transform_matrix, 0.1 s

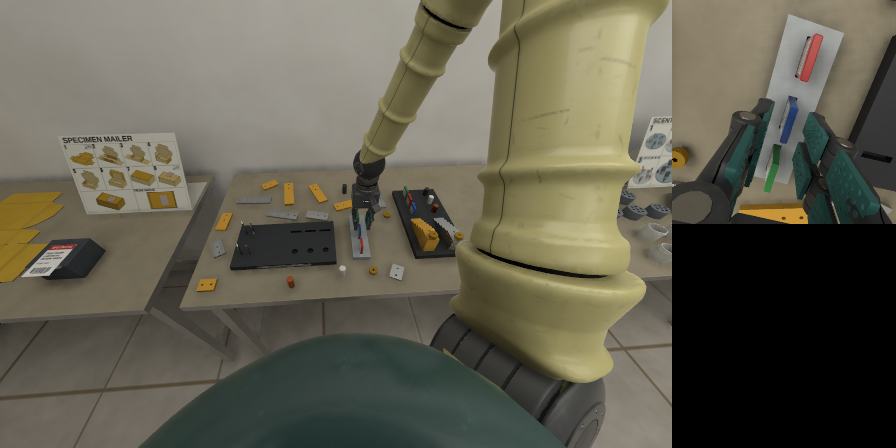R 550 -368 87, 0 0 -100, 44 90 0, 30. Base. Head -28 47. Camera 120 -38 653, 60 -32 -73, -47 -88 0
matrix: -0.897 0.442 0.002 0.550 0.442 0.897 0.002 -0.368 -0.001 0.003 -1.000 0.087; gripper: 0.030
base: 0.000 0.000 0.000
head: -0.488 0.824

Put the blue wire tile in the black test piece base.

matrix: -0.897 0.442 0.002 0.551 0.442 0.897 0.001 -0.364 -0.001 0.002 -1.000 0.070
head: -0.487 0.824
